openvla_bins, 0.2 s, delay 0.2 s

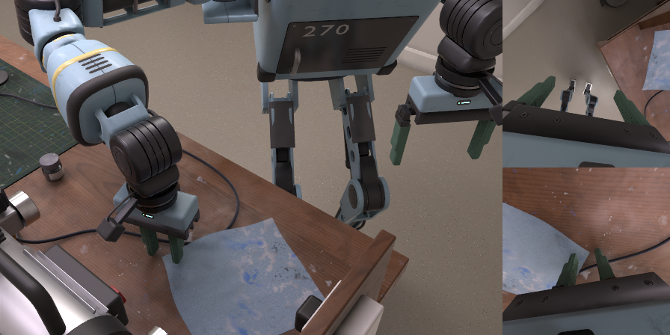R -135 130 779, 0 74 68, -94 -23 25, 32. L 272 -22 735, 0 73 68, -99 8 -8, 110. Camera 1406, 0 -73 -68

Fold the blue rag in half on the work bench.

128 130 130 128 128 128 75 128 128 128 128 128 128 255
